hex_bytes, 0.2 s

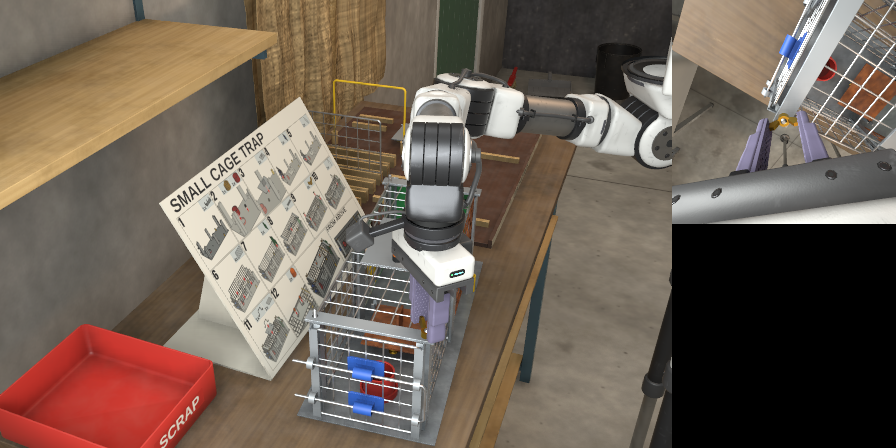R 98 552 696, 0 100 0, -38 0 92, 31. Base. Camera 732, -1 51 86, 100 2 0

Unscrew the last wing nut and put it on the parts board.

8057F97FF8008007F59C9800800800
